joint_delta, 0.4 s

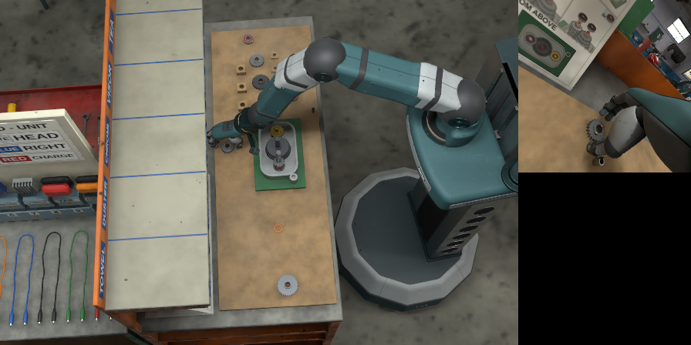R joints 21 65 95 -17 0, 620 -201 35, 0 0 -100, 93 -36 0, 51, tips 15 14 124, 24 80 125, 6 80 126. Torso joints 830. Camera 603 628 1827, -3 -37 -93, -98 19 -4

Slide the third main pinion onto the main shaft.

R500519486495500501t500500500i500499500m500500500
